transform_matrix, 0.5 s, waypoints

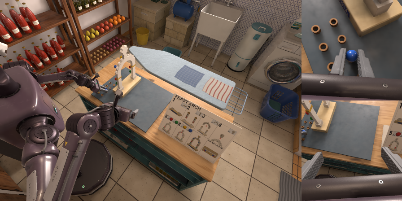R 412 -253 372, 58 41 -71, 57 -82 0, 110. L 461 181 43, 63 -13 -77, -21 -98 -1, 21. Base. Camera 254 -610 968, 39 44 -81, 80 -60 6
right matrix: 0.581 0.570 0.581 0.412 0.400 -0.822 0.406 -0.253 0.709 -0.004 -0.705 0.372; gripper: 0.110
left matrix: 0.749 -0.209 0.629 0.461 -0.164 -0.978 -0.130 0.181 0.642 -0.005 -0.766 0.043; gripper: 0.021
base: 0.000 0.000 0.000

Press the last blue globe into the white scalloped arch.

right matrix: 0.581 0.570 0.581 0.412 0.401 -0.822 0.406 -0.254 0.708 -0.003 -0.706 0.372
left matrix: 0.750 -0.210 0.627 0.461 -0.159 -0.978 -0.137 0.180 0.642 0.003 -0.767 0.076; gripper: 0.000
base: 0.000 0.001 0.000
